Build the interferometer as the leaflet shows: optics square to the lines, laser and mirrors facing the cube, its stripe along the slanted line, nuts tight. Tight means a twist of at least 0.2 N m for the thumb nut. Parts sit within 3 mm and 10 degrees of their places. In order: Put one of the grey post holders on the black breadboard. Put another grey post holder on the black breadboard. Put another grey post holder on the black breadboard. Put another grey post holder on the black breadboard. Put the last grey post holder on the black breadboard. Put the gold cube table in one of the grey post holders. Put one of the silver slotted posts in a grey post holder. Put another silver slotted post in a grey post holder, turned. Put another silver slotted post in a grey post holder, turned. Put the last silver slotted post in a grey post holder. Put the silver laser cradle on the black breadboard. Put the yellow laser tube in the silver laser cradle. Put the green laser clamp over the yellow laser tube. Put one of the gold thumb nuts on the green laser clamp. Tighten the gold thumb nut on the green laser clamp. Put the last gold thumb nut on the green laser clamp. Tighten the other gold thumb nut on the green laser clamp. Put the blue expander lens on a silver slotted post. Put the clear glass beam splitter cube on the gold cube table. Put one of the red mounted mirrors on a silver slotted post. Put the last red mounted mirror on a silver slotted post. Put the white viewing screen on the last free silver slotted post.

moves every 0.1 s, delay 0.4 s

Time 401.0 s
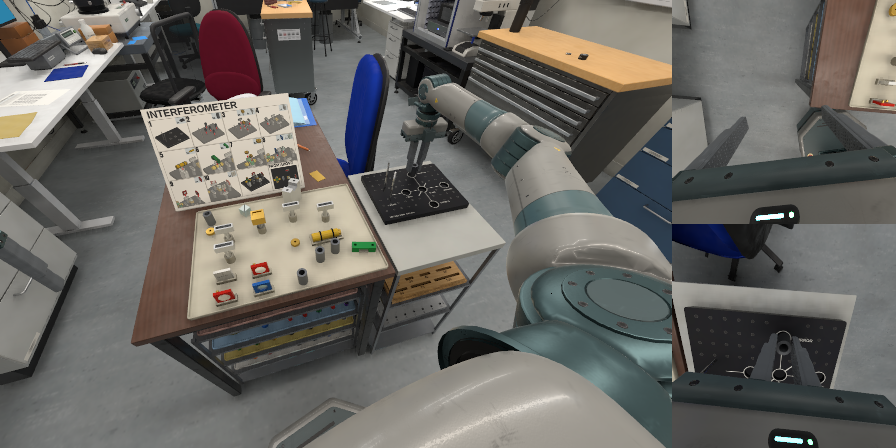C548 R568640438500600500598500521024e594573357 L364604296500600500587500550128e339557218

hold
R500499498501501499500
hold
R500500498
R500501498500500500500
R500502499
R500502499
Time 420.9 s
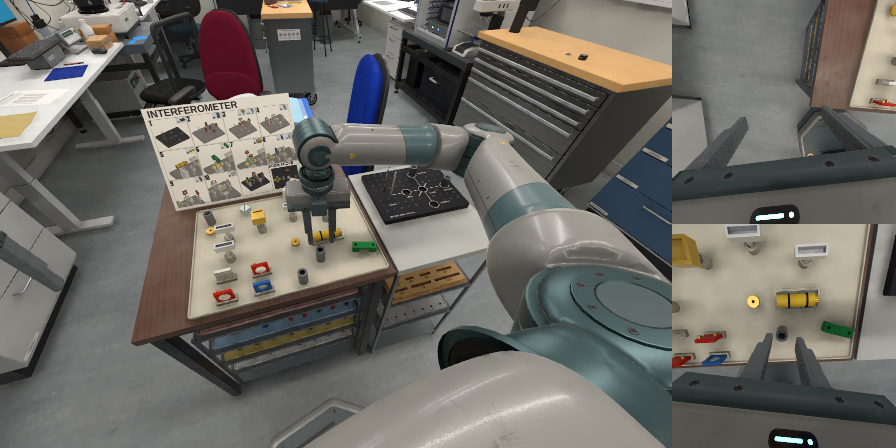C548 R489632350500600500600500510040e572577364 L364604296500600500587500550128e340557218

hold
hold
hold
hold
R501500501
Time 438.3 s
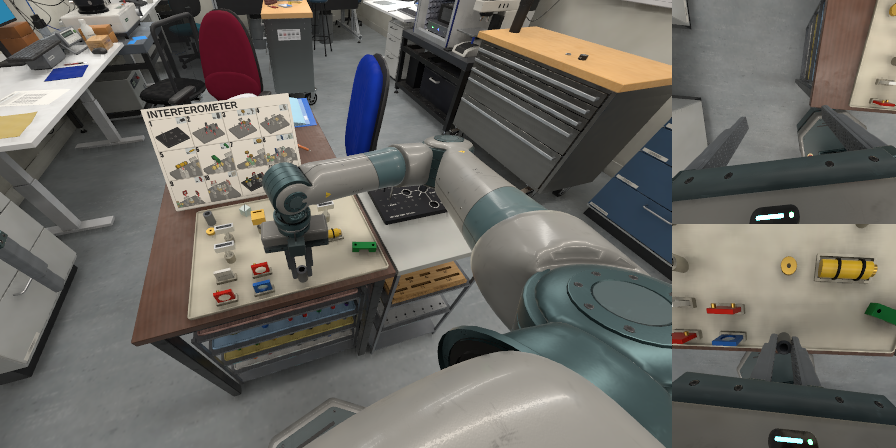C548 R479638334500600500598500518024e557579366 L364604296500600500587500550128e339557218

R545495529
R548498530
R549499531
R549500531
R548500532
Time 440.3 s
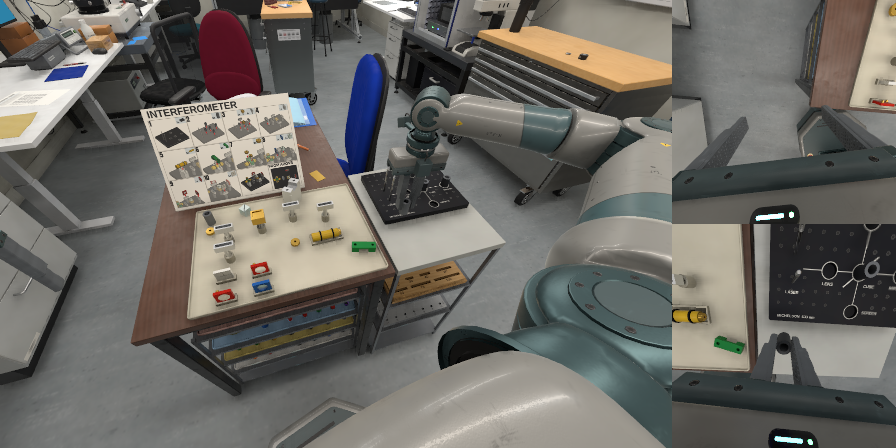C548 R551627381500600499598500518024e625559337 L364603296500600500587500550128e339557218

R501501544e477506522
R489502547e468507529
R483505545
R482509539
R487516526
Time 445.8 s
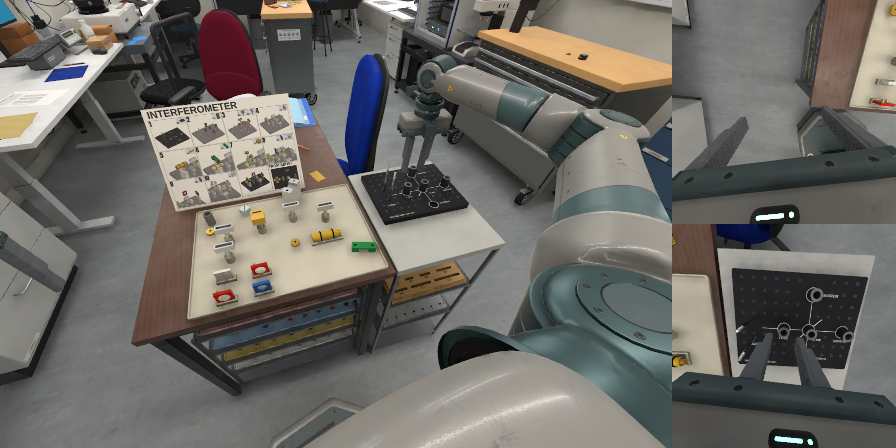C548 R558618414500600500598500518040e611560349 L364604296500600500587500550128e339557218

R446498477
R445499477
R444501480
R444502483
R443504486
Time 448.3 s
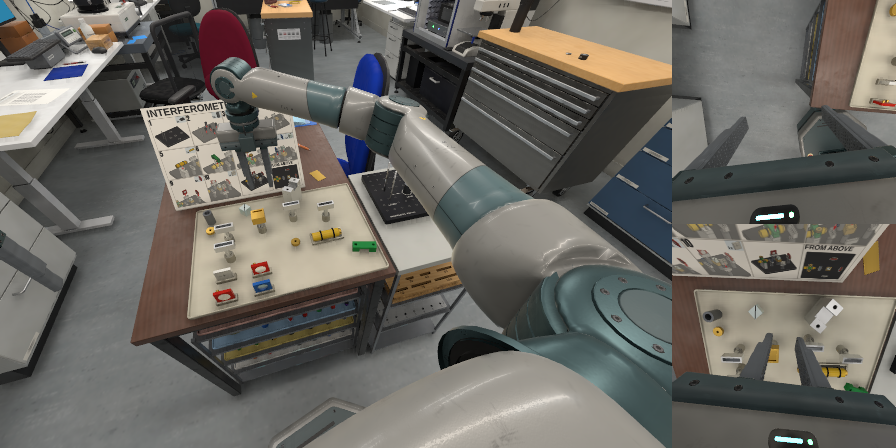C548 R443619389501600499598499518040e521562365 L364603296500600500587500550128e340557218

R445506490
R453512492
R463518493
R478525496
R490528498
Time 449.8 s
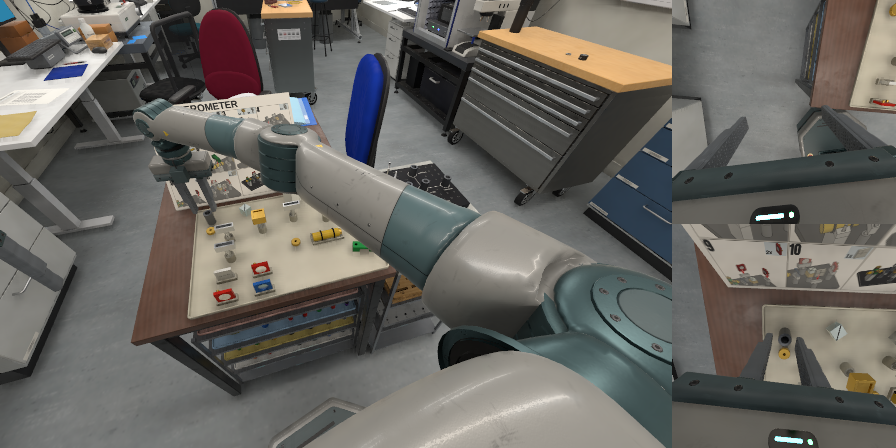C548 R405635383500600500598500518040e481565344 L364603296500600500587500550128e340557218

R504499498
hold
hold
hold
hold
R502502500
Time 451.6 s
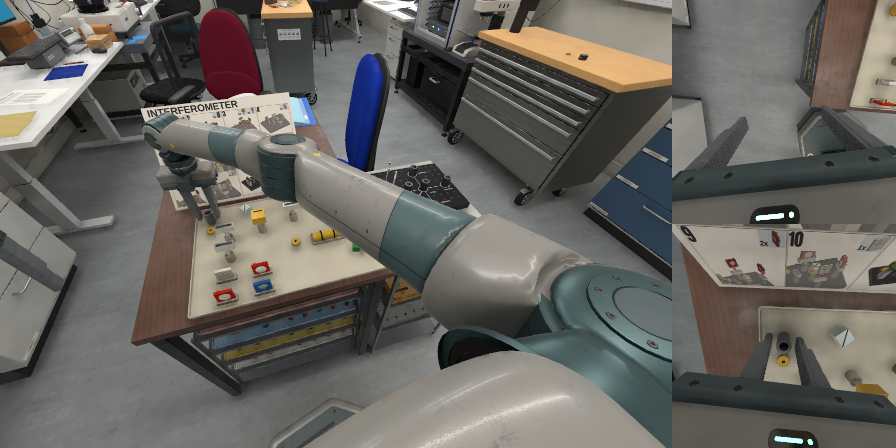C548 R405643383501600500598499518040e480569342 L364603296500600500587500550128e340557218

hold
hold
hold
hold
hold
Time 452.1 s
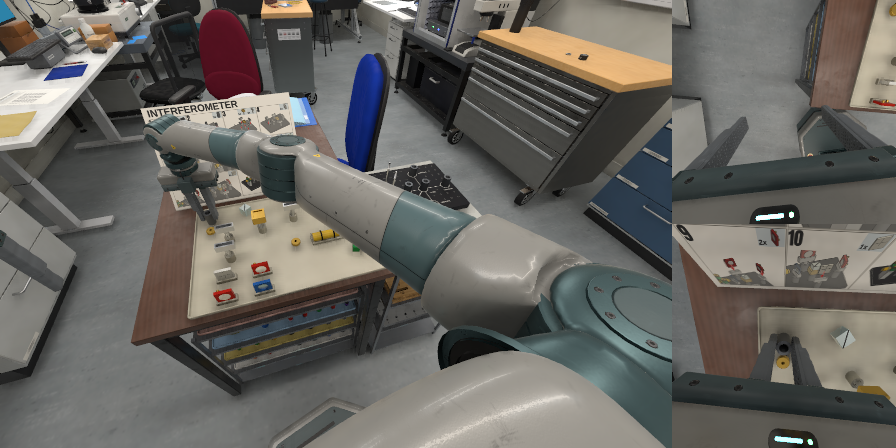C548 R405644384501600500598499518024e480569342 L364603296500600500587500550128e340557218

R502491498
R502481498
R502468498
R504459498
R505451498
R508448498
R517456499
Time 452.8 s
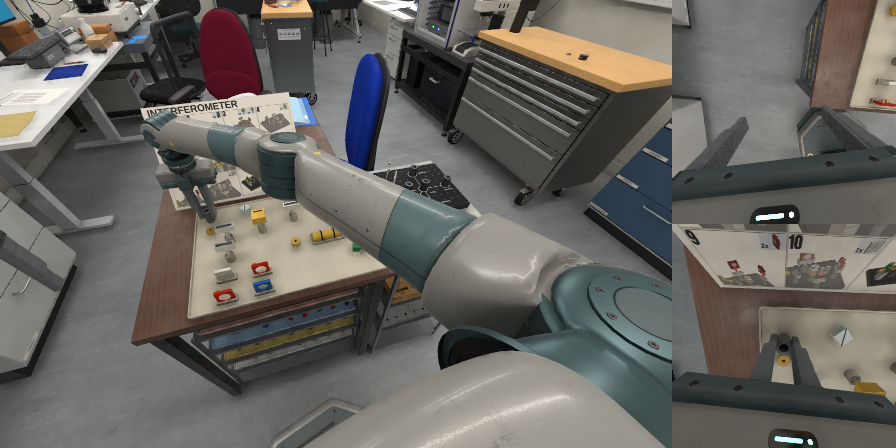C548 R405640384501600500598499518024e480568342 L364603296500600500587500550128e340557218

R529467500
R543481501
R552491501
R558497500e562514529
R560499500
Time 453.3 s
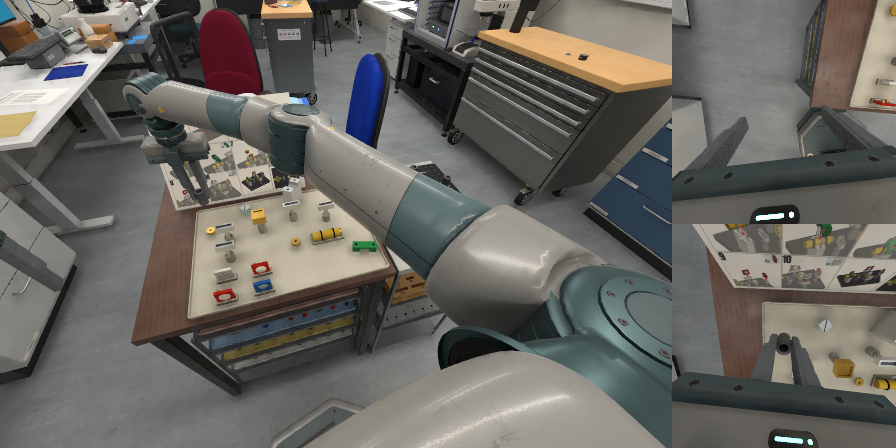C548 R408621383501600501598499518024e485558348 L364603296500600500587500550128e340557218

R561499500
R561500501
R561501502
R561501502
R561501502
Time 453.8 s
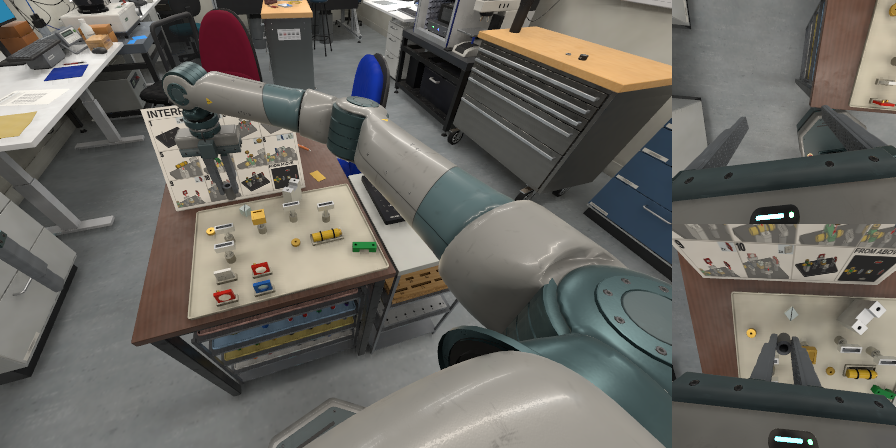C548 R430618384500600501598500518024e510561361 L364604296500600500587500550128e340557217

R561501502
R561500502
R560500502
R560499502
R560499501
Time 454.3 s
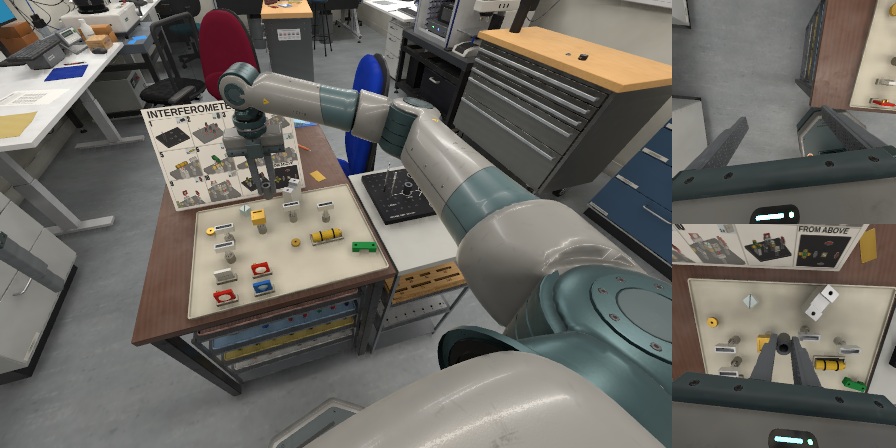C548 R455619385500600501598500518024e536564368 L364604296500600500587500550128e340557217

R560499501
R560499501
R560500501500501500500
R559501501
R559503500
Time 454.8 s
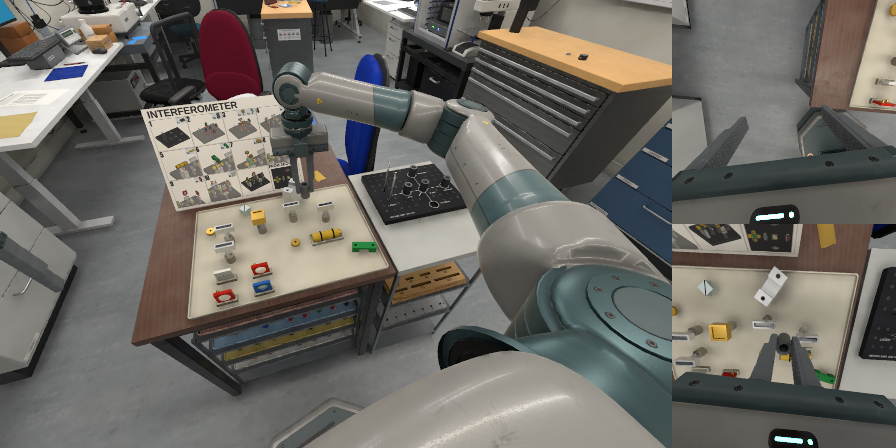C548 R483619386500600500598500518024e566565367 L364604296500600500587500550128e339557217

R558504499500502500500
R559505498500503500500
R559506498500503499500
R559506497499503499500
R558507497499503500500
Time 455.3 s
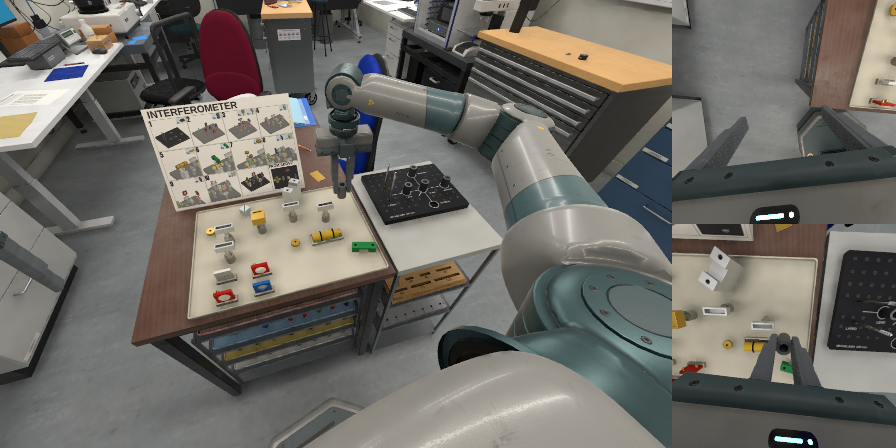C548 R506619387500600500599500517024e585565362 L364604296500600500587500550128e339557217

R558507497500504500500
R558507498
R557507501500503499500
R556506506500503499500
R555506513500503500500
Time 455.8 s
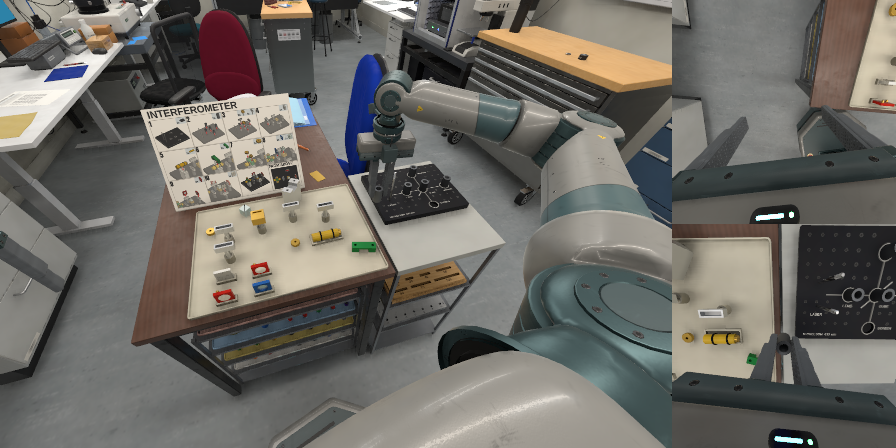C548 R533623386500600500599500512024e610563349 L364604296500600500587500550128e339557218

R554505518500503500500
R553505522500503500500
R552505523500503499500
R548508523501503499500
R541512520
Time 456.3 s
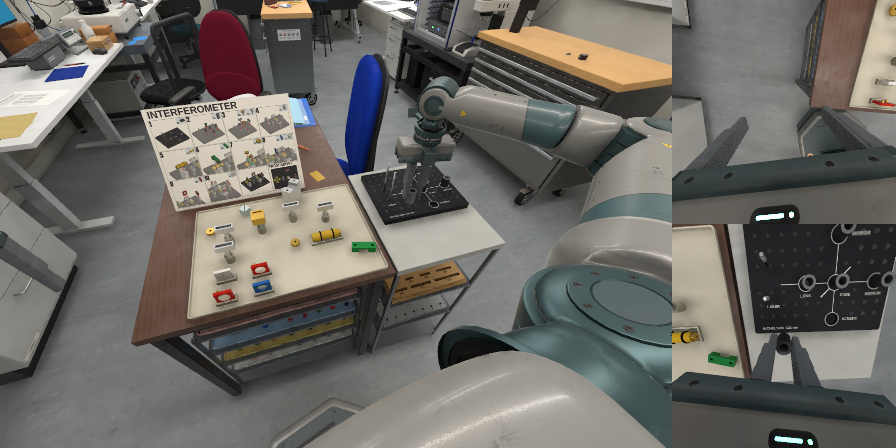C548 R555626389500600500600500508024e623560339 L364604296500600500587500550128e339557218

R529519513
R516523507501501500500
R506524502
R502519500
R500511499
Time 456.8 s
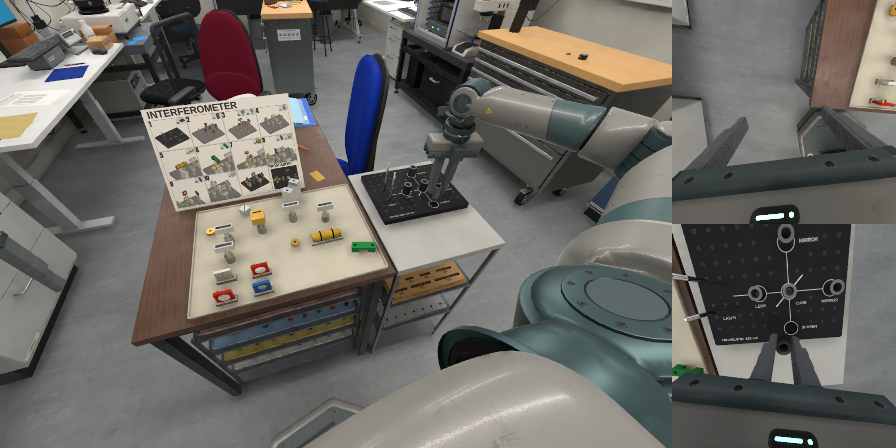C548 R576631399500600500600500504024e630558332 L364604296500600500587500550128e339557218

R499504499
hold
hold
hold
hold
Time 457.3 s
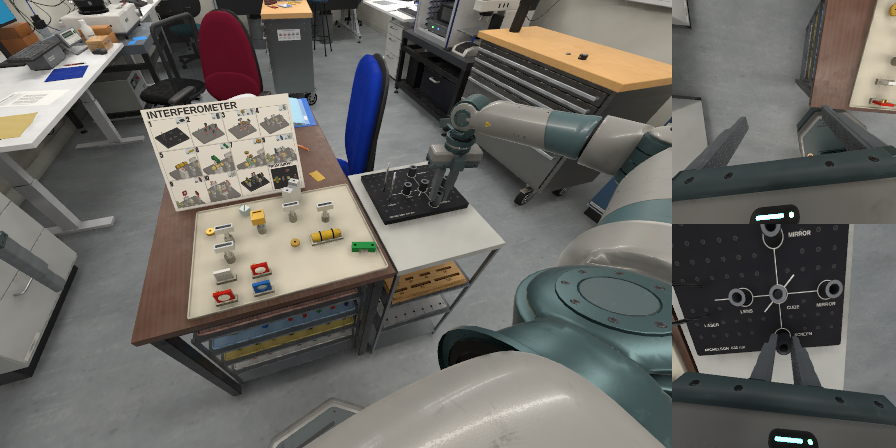C548 R578639400500600500600500503024e630560332 L364604296500600500587500550128e339557218

hold
hold
R498498499
hold
hold
R499499499
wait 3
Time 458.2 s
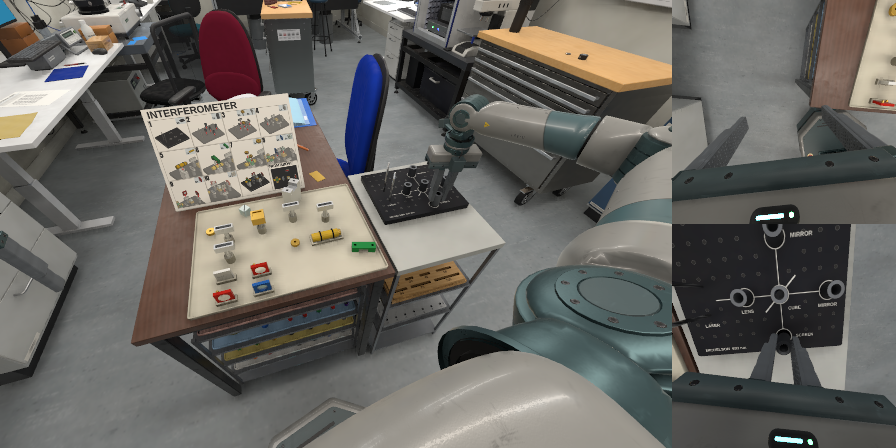C548 R578639400500600500600500503024e629560332 L364604296500600500587500550128e339557218

hold
R500499500
R500500501
R500501501
R500501501
R500502500
R500502500
R500502499
R500502499
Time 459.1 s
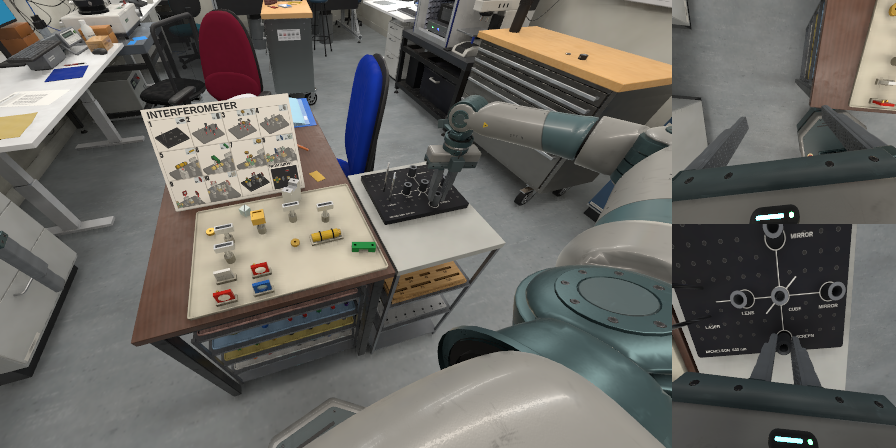C548 R577639400500600500600500504024e629560333 L364604296500600500587500550128e339557218

R500502499
R500503499
R500503499
R500502499
R500501499
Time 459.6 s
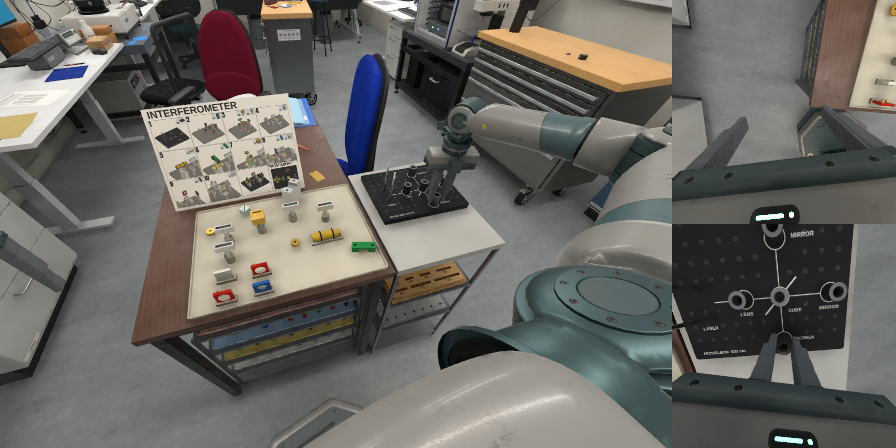C548 R577641400500600500600500504024e629561333 L364604296500600500587500550128e339557218

R500500499
R500501499
hold
hold
R500499499
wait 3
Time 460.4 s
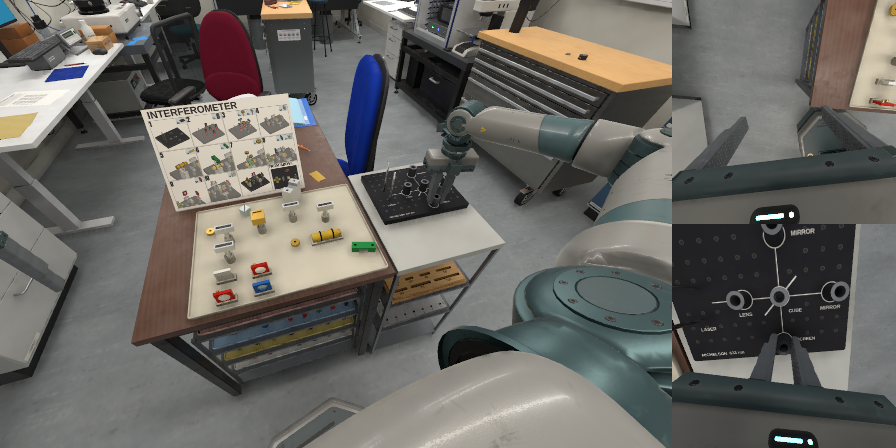C548 R577642400500600500600500503024e629561333 L364604296500600500587500550128e339557218

hold
hold
hold
hold
R500499499500500500516
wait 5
R500491499
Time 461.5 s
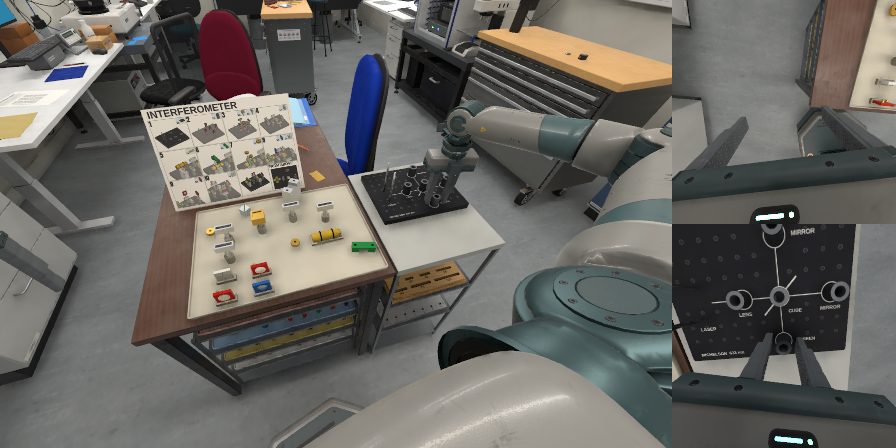C548 R577642400500600500600500503040e629561333 L364604296500600500587500550128e339557218

R500483499
R499472499
R496465496
R486464492
R475468487
R463477481
R454485476
R450490474
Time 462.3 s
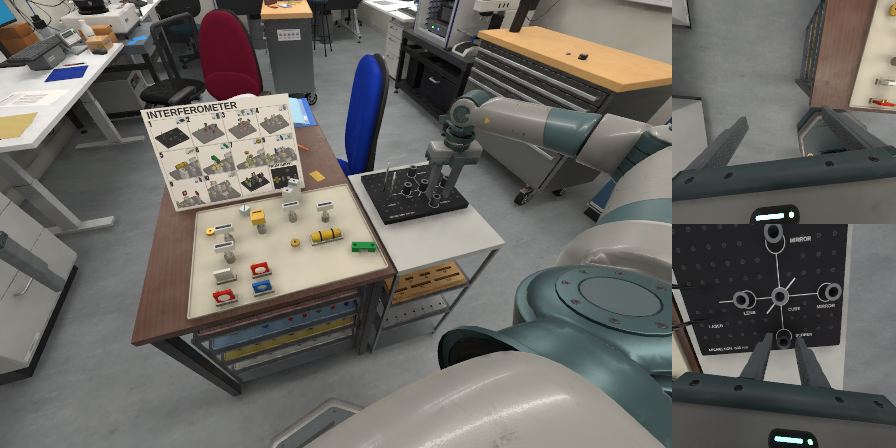C548 R577635400500600500600500503040e629560332 L364604296500600500587500550128e339557218

R448492474
R448492477500499500500
R446493480500498500503
R444494484500497500500e466509528
R443495488499497501500e462510529
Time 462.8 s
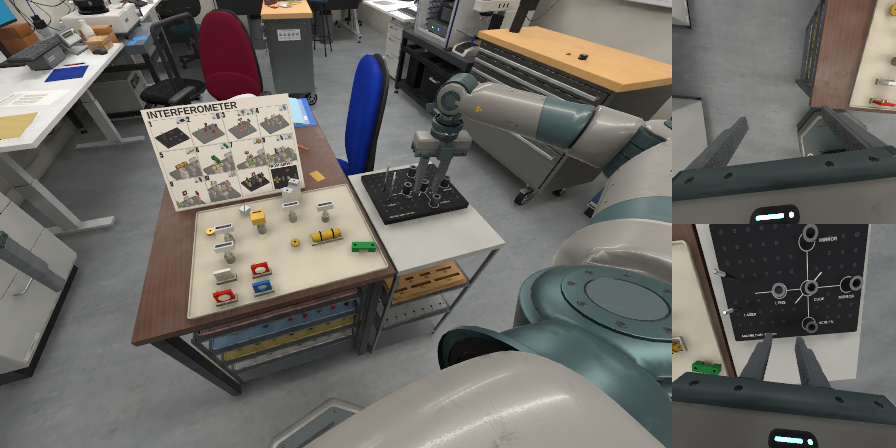C548 R562625393500600501600500503040e626560336 L364604296500600500587500550128e339557218

R442496491499496501500e458508530
R442497492500496501500
R442497492500496500500
R442495493500496500503
R442495493500496500500
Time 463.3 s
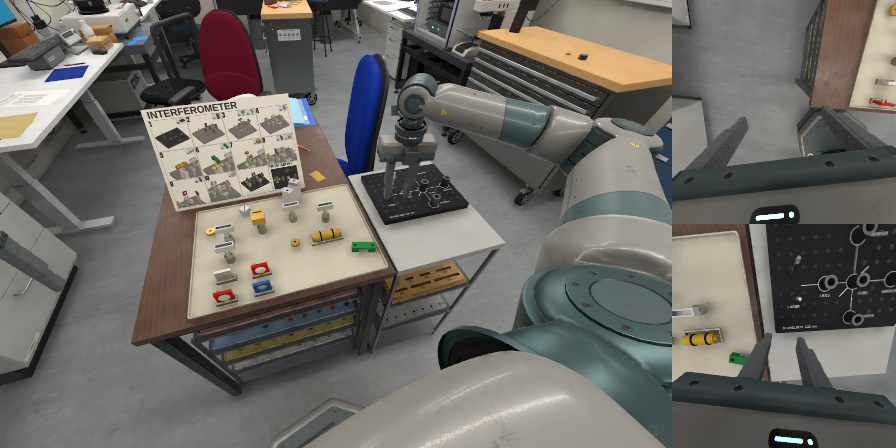C548 R539623385501600501600499506043e614564346 L364604296500600500587500550128e339557218

R442496493500496500500
R442497492500496500500
R443497493500496500503
R442496493501496501500
R442496493501496501500
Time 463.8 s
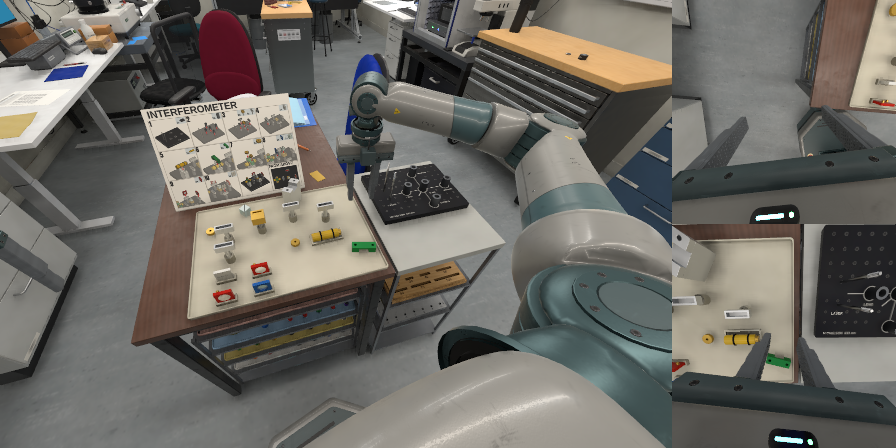C548 R514622382500600500599500512046e594567358 L364604296500600500587500550128e339557218

R441496492500496501500e445494511
R441497492500496500503e443486510
R442496493500496500500
R443497493501496501500
R443496493501496501500
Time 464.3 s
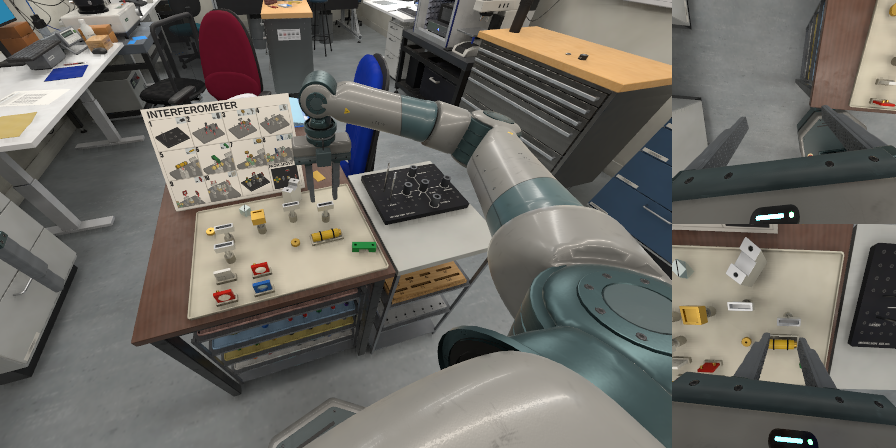C548 R489620380501600500598499518049e571569365 L364604296500600500587500550128e339557218

R444496493501496501500
R448500494500496501500
R455505495500496501503
R469513496
R483520498
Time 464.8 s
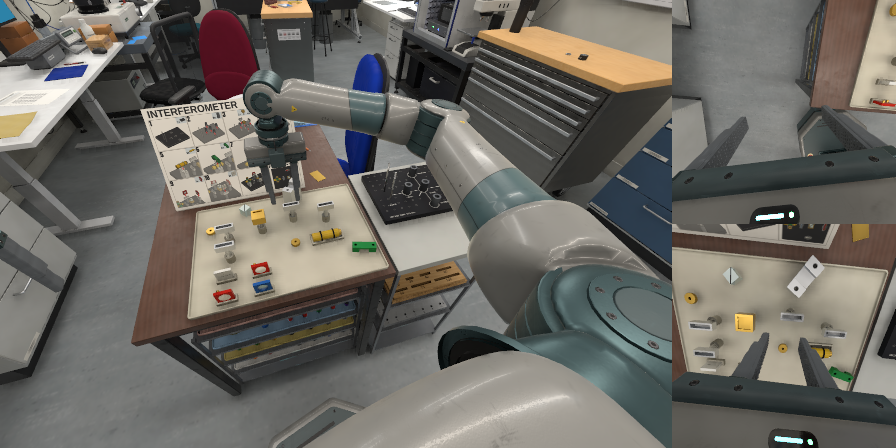C548 R464619377501600500597499524052e547565368 L364604296500600500587500550128e340557218

R494522499
R500520500
R501513499
hold
hold
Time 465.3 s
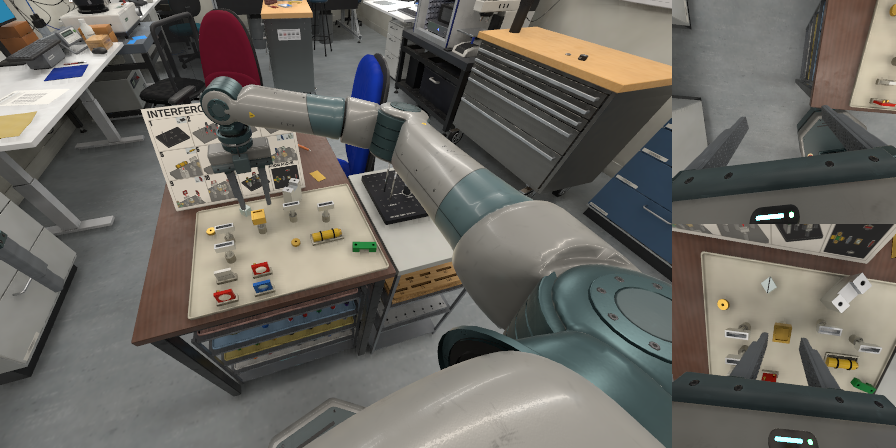C548 R446624375500600500596500528055e530567366 L364604296500600500587500550128e340557218

hold
hold
hold
R502499500
hold
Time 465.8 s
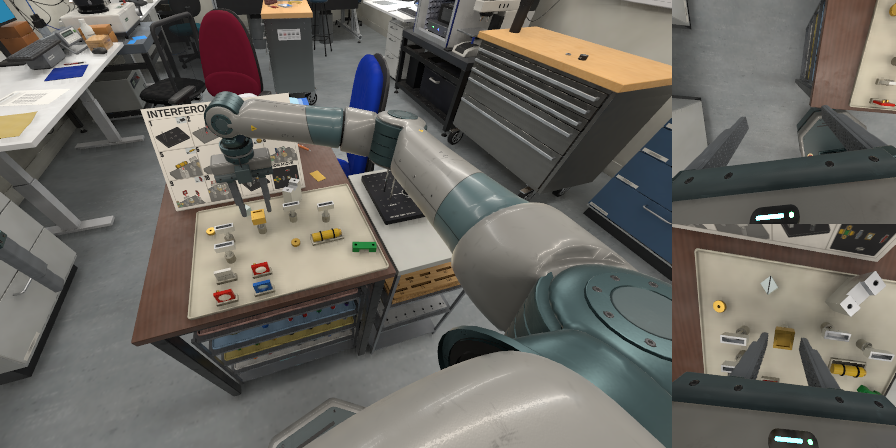C548 R445628375500600500596500528055e530569366 L364604296500600500587500550128e340557218

R502499500
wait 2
R501502500
R501505499
R501509499
R501512499
R501513499
R501512499
R501509500
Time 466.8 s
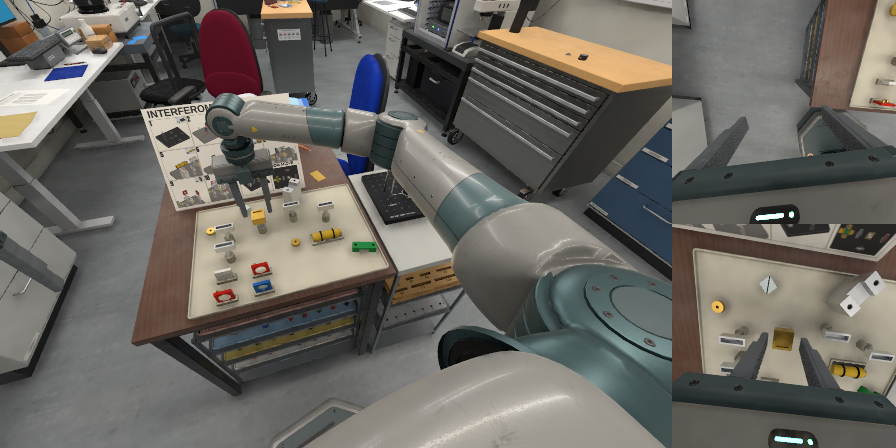C548 R446630375500600500596500528055e531569366 L364604296500600500587500550128e340557218

R501506500
R501503500
hold
R501500499
hold
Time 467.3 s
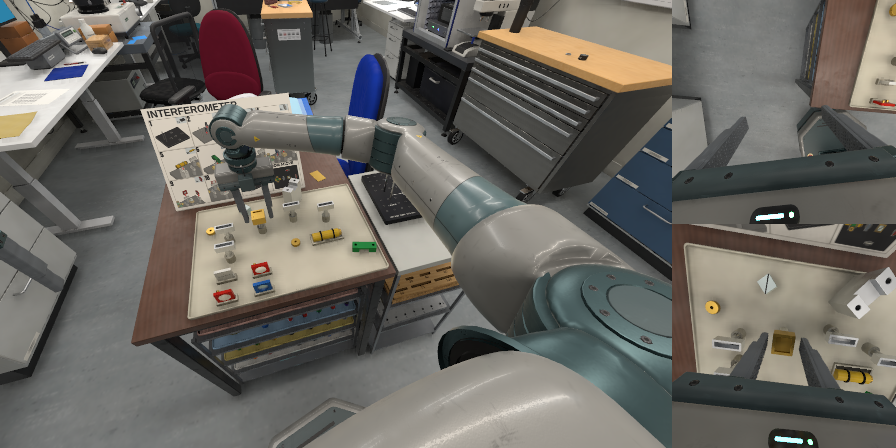C548 R446635375500600500596500528055e531572366 L364604296500600500587500550128e340557218

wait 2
R501499500500500500460
R501499500500500500460
R501499500500500500460
R501499500500500500490
R501499499500500500490
R501499499500500500490
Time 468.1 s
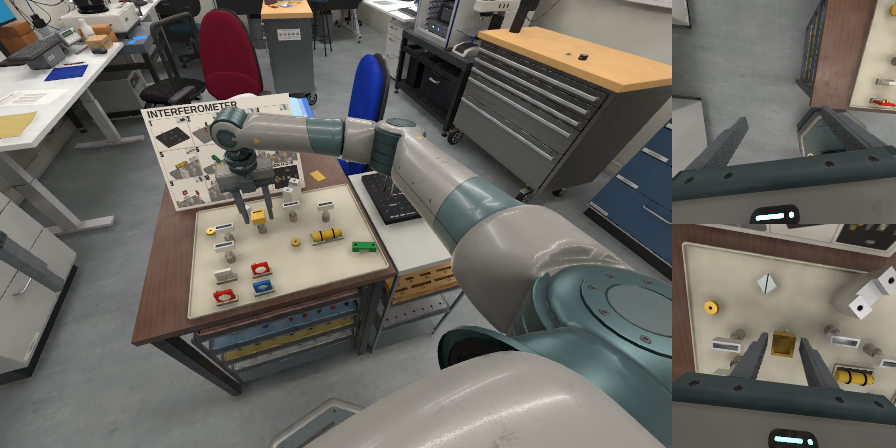C548 R446636375500600500596500528055e531573366 L364604296500600500587500550128e340557218

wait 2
R501491499
R501482499
R500467500
R501457500
R503448500
R508448501
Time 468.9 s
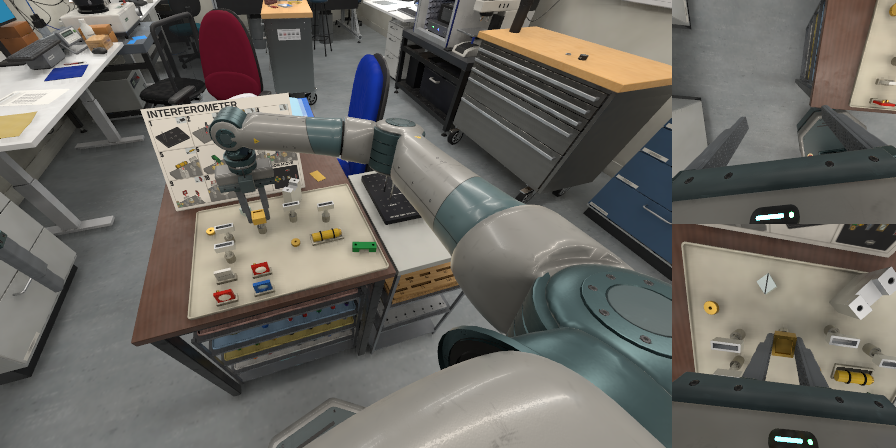C548 R446635375500600500596500528036e530573366 L364604296500600500587500550128e340557218

R518454505
R530464511e524470506
R543475515e537476506 Le500500501
R551482518500500500500
R555485519
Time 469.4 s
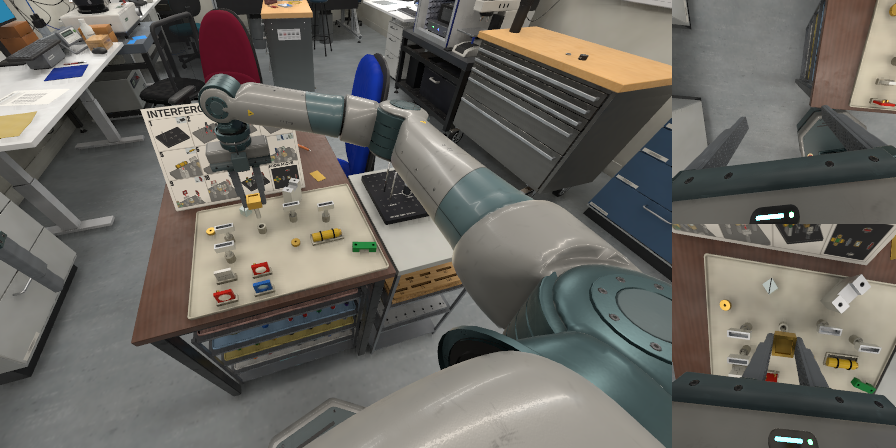C548 R446618375500600500596500528036e531563367 L364604296500600500587500550128e340557217

R557487520
R556488520
R556488520
R556489520
R556489520
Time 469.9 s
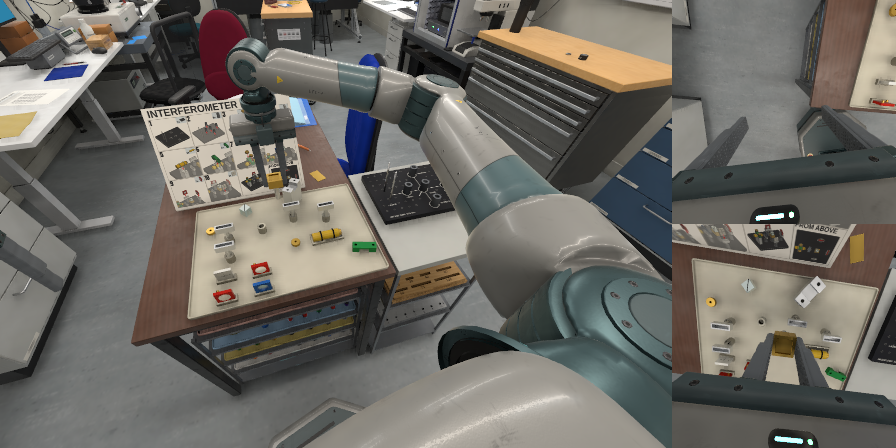C548 R465607382500600500596500528036e551554369 L364604296500600500587500550128e340557217

R556489520
R556489520
R557488520
R557489520
R557490519
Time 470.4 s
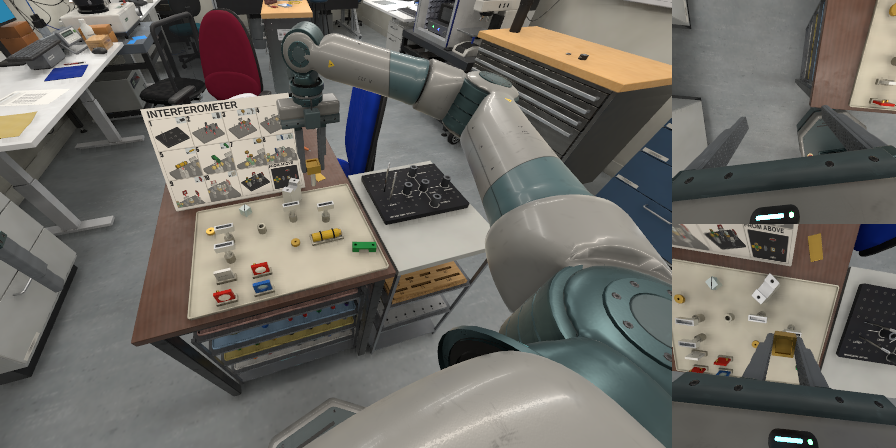C548 R487603390500600500596500528036e567553367 L364604296500600500587500550128e339557217

R557492518
R557495517
R558497517e533496485
R558499517
R558499518
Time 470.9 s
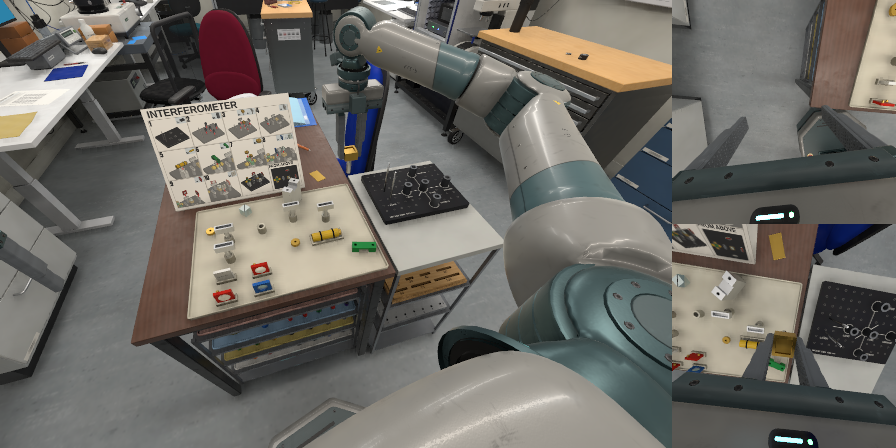C548 R511599399500600500596500528036e585552363 L364604296500600500587500550128e339557217

R557499517
R556500517
R556504516
R556508515
R555514515501501499500
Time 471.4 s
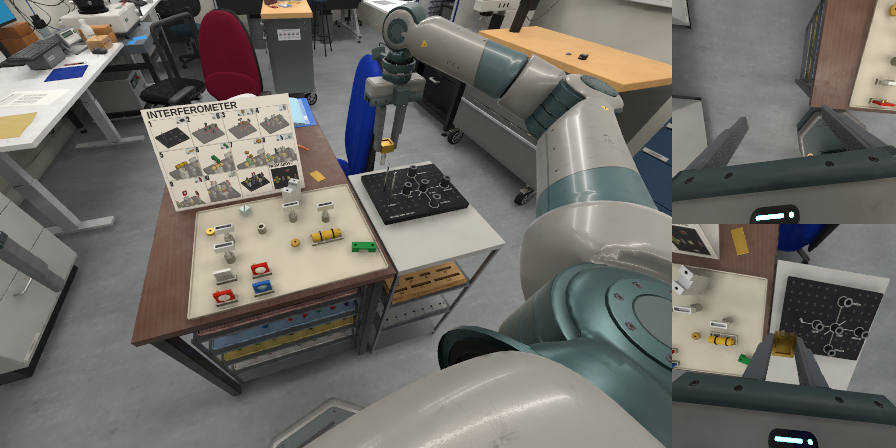C548 R535599407500600500596500528036e601551356 L364604296500600500587500550128e339557217

R553518514501502500500
R544525511
R533530508
R519533504
R509532502
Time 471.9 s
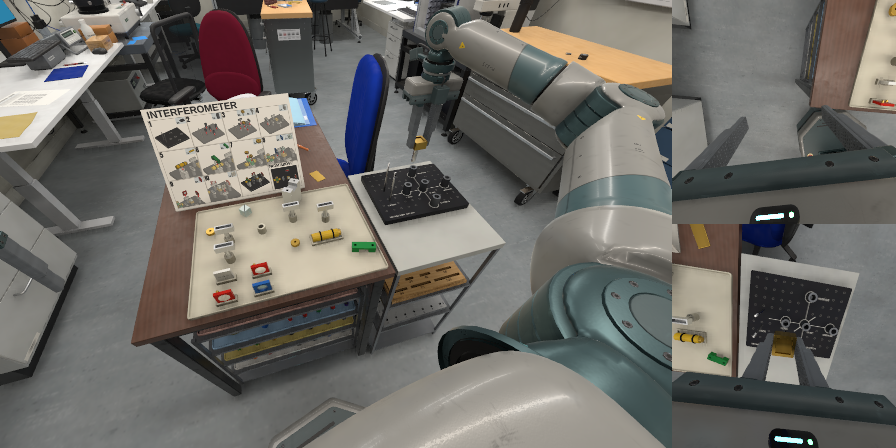C548 R562603415500600500596500528036e613553348 L364604296500600500587500550128e339557217

R502527500
R500520498
R499511498
hold
hold
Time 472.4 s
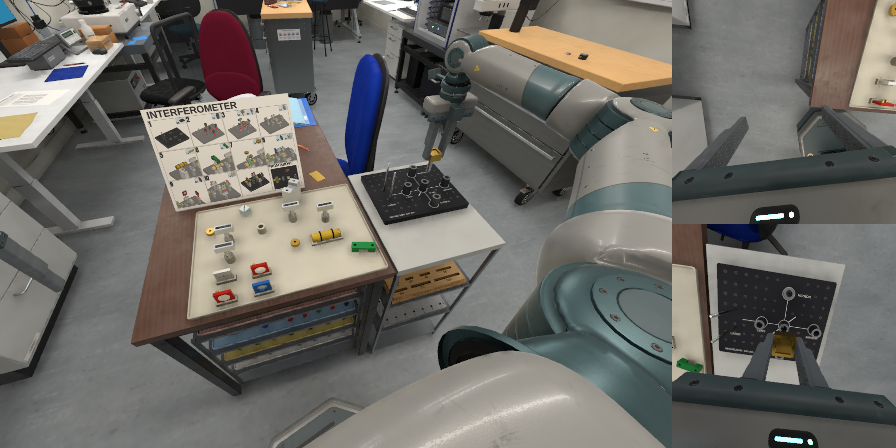C548 R573617419500600500596500527036e616557345 L364604296500600500587500550128e339557217

R500498498
hold
hold
hold
hold
R498497498
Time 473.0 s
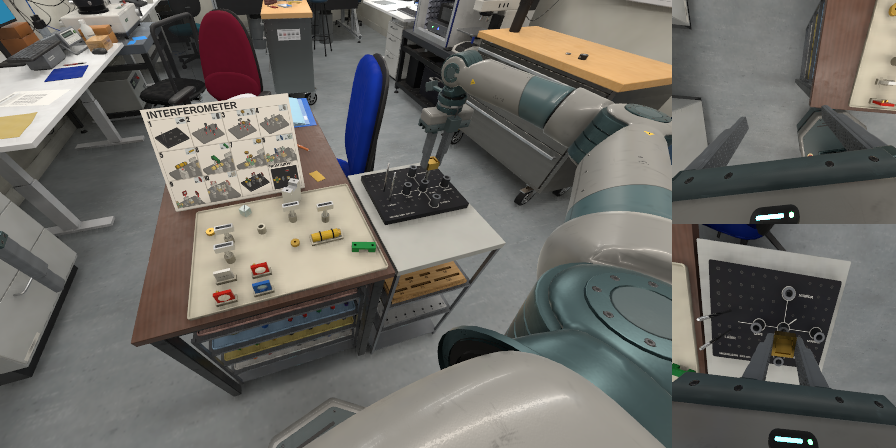C548 R573621418500600501596500527036e617558345 L364604296500600500587500550128e339557217

hold
hold
R499497499
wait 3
R500499498
R500500498500501499500
R500501498
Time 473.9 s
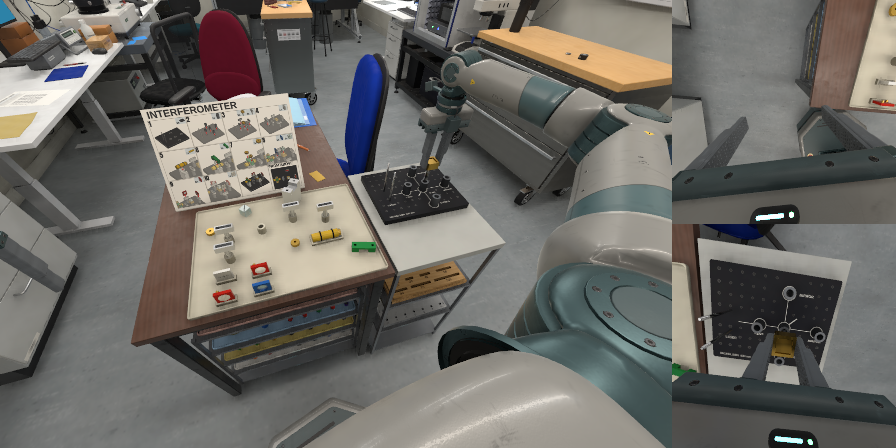C548 R572621418500600500596500527036e617558345 L364604296500600500587500550128e339557217

R499502499
R499502499
R500503499
R500503499
R500503498
R500502498500500500500
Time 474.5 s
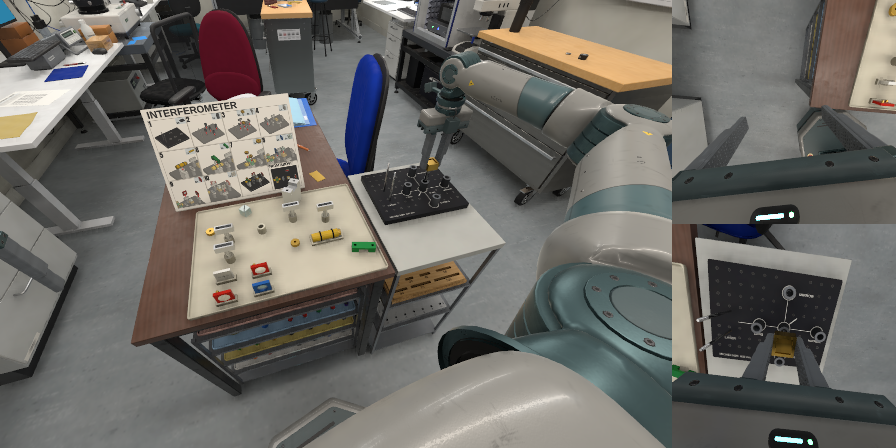C548 R572622418501600500597499526036e616558345 L364604296500600500587500550128e339557217

R500502498
R500503499
R500503499
R499503499
R500503499
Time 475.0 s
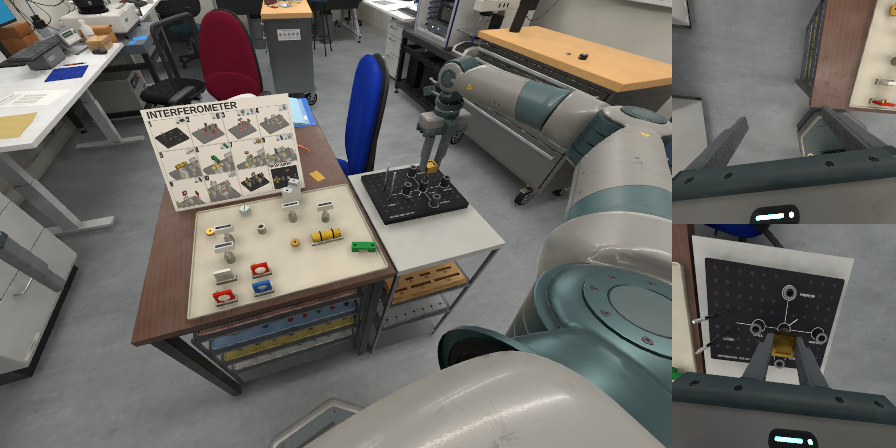C548 R572624418501600500597499526036e616559345 L364604296500600500587500550128e339557217

R500503499
R500503499
R500503499
R500503499
R500503499
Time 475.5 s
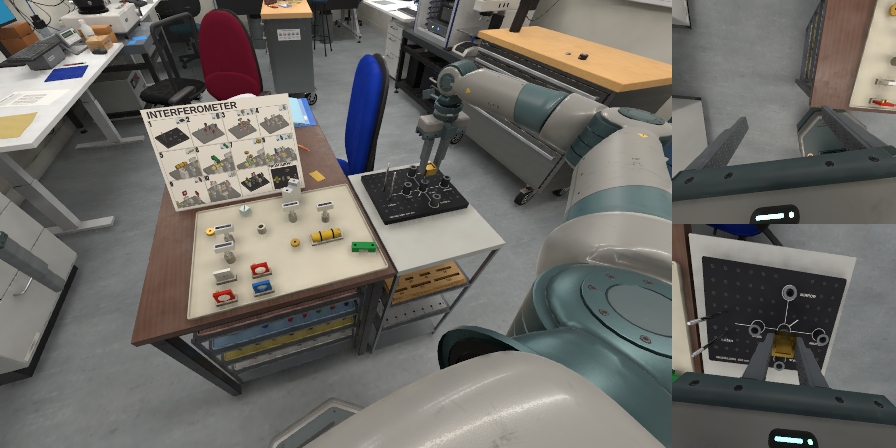C548 R572627418501600500597499526036e616559345 L364604296500600500587500550128e339557217

R500503498
R500503498
R500503498
R500503499
R500503499
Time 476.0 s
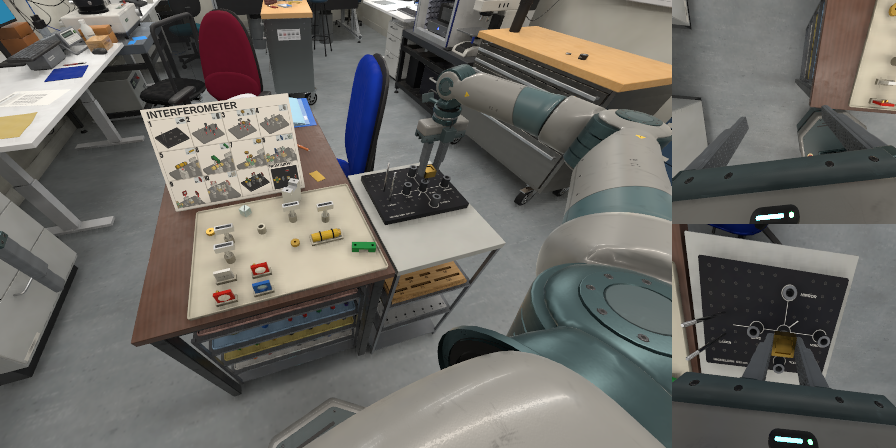C548 R573629418501600500597499526036e616560345 L364604296500600500587500550128e339557217

R500503499
R500503498
R500502498
R500501499
R500500499
